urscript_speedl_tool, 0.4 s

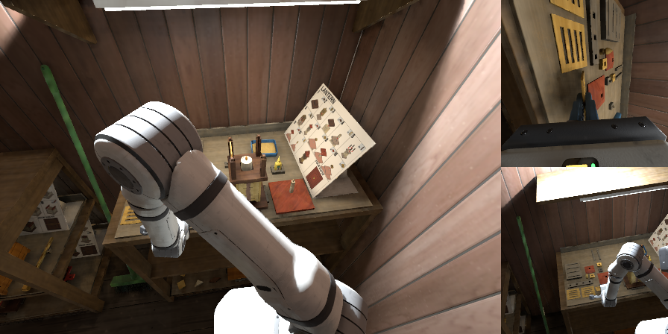R -234 672 427, -11 58 81, -7 -81 58, 4. Head -6 46. Camera 722, 0 72 69, 100 0 0

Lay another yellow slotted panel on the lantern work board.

speedl(in_tool([0.000, 0.000, 0.000, 0.00, 0.00, 0.00]), a=5)
rq_move(228)
set_head([0.00, 0.00])
